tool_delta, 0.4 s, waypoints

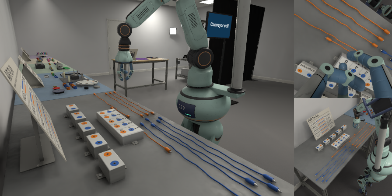R -131 188 991, -5 100 7, 57 9 -82, 26, tips 0 28 103, 15 9 147, -15 9 147. Base. Camera 390, 0 30 95, 100 -1 0

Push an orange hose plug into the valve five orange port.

R476501583552493486500t500500500i500501500m500501500 B500500500
